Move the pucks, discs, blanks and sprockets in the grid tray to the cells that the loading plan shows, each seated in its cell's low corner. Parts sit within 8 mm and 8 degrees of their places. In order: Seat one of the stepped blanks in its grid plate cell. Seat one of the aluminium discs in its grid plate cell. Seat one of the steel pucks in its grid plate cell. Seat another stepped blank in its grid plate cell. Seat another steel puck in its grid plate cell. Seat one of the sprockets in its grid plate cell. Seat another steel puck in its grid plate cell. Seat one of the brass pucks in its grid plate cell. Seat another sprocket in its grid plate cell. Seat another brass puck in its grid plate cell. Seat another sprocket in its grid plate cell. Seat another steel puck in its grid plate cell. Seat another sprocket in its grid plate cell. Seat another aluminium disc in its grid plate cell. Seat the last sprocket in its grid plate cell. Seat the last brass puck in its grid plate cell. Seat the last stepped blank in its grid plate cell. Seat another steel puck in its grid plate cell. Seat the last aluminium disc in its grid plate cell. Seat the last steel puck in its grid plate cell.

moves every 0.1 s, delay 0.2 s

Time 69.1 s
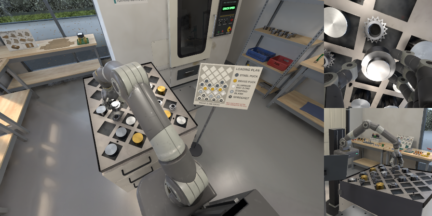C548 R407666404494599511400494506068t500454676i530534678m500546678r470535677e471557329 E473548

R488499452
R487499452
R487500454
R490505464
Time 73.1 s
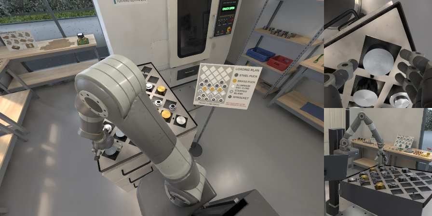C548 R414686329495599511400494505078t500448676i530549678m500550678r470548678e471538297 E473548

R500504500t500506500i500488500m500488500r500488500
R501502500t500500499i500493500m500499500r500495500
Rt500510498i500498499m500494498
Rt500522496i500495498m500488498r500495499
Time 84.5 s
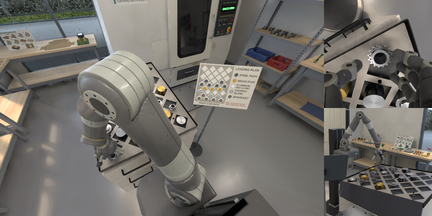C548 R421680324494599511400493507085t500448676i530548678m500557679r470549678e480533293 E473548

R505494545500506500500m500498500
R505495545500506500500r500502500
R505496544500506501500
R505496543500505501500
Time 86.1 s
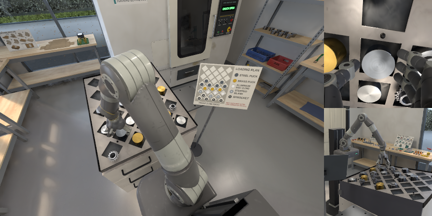C548 R425686360495599510403493522074t500450676i530546678m500548678r470546678e477541311 E473548

Rt500500499i500494500m500499500r500493500
Rt500509498i500498499m500493499r500498499
Rt500521496i500495498m500487498r500495498
Rt500531493i500490497m500483497r500490497
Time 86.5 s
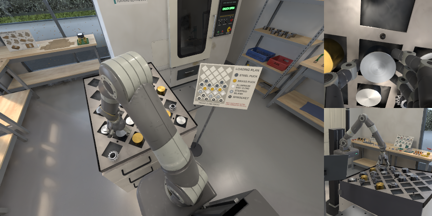C548 R424687360495599510403493522071t500452676i530536678m500546679r470537678e476542312 E473548

R500499500t500529493m500482497
Rt500531492i500487497m500478496r500487497
R499497500m500477496
R499494500
R499488500i500488498
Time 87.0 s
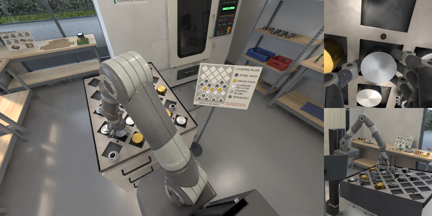C548 R425687360495599510403493522068t500455676i530535677m500546678r470536677e476542312 E473548

R500479500
R500469500501500501500m500479497
R502459501
R506462511
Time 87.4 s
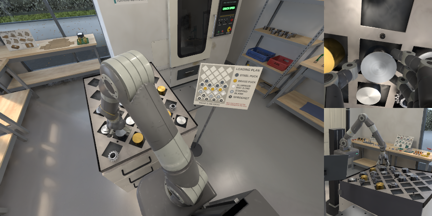C548 R425682360495599510403493522068t500455676i530535678m500546679r470535677e480539309 E473548

R510470524
R515480538
R518485547
R520489549e501508520
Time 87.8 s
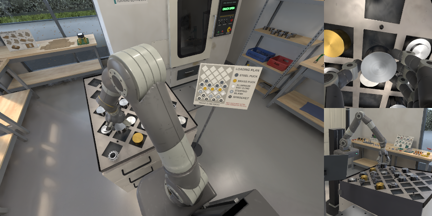C548 R428670367495599511403492522068t500455676i530535678m500547679r470535677e486536309 E473548

R519490549e500510521
R518490549
R519490549
R520489548
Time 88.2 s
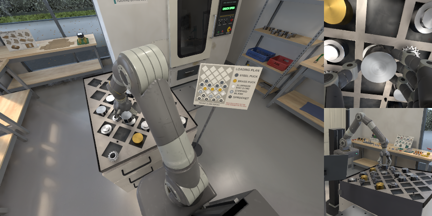C548 R436667389495599510403493522068t500455676i530535678m500547679r470535677e487541319 E473548

R519489548
R518490548
R518490548
R519490548
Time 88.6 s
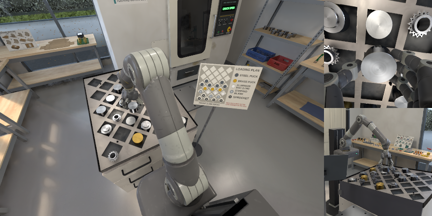C548 R444665411495599510403493522068t500455676i530535678m500547679r470535677e489547330 E473548

R519489549
R519489549
R517490547
R514496537
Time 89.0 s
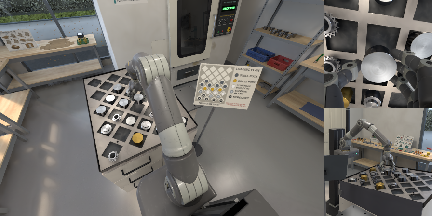C548 R451664430495599510403493522068t500455676i530535678m500547679r470535677e490555339 E473548

R509504526
R503513514
R499518506
R497518501
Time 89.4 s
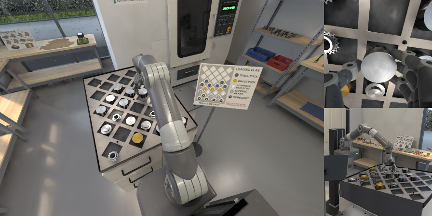C548 R457667448495599510403493522068t500455676i530535678m500547679r470535677e491570351 E473548

R499514499
R501508497
R503504494
R502500494
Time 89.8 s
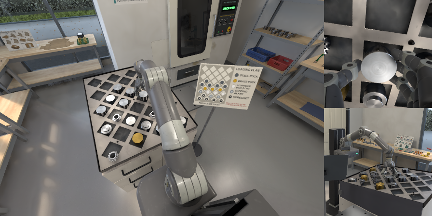C548 R457677448495599510403493522068t500455676i530535678m500547679r470535677e491573353 E473548

R501498496
hold
R501497498
hold
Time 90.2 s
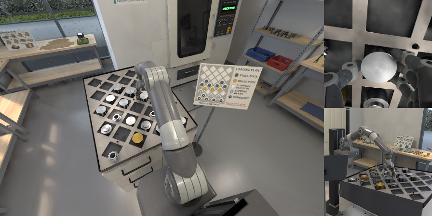C548 R457679447494599511403492522068t500455676i530535678m500547679r470535677e491572353 E473548

hold
R501501498t500516497i500494499m500489499r500494499
Rt500499500i500499500m500499500r500499500
R501500498t500498500i500501500m500501500r500501500
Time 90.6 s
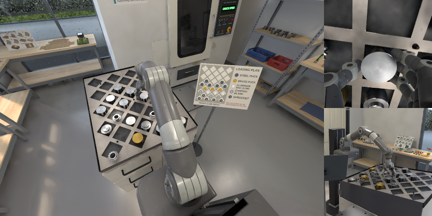C548 R457679447494599511403491522068t500455676i530535678m500547679r470535677e492572353 E473548

R501497498t500497500i500503500m500502500r500502500
R502487497t500497500i500504500m500503500r500504500
R504477498t500493500i500512500m500507500r500512500
R513476503500502499500t500486500i500521500m500515499r500523500
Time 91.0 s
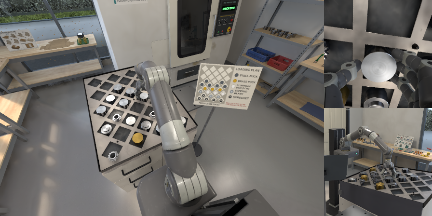C548 R458676447494599511403492522075t500452676i530538678m500550679r470539678e492571353 E473548

R524481511501503499500t500489500i500517500m500511499r500518500
R534488520501504500500m500504499r500509500
R540494524502505500500m500498500
R543498526502506500500m500497500
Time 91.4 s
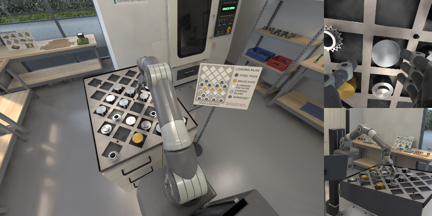C548 R467668452495599513404492526098t500440676i530557678m500562678r470559678e496568353 E473548

R542498527502506500500
R543500527503506500500
R541501526503505499500
R532504520502504499500
